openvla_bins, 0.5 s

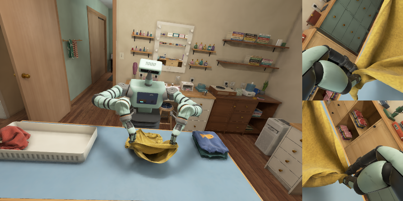R -112 225 762, -11 91 40, 56 39 -73, 0, tips 14 38 102, 18 48 106, 3 41 102. L 129 243 791, -12 91 40, 41 -32 85, 0, tips 15 -41 101, 19 -50 106, 4 -44 104. Base. Camera 1514, 11 -91 -41

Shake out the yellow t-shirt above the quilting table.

119 71 145 123 168 146 0 128 128 128 128 128 128 128 128 128 139 72 147 133 89 112 0 128 128 128 128 128 128 128 128 128 128 128 128
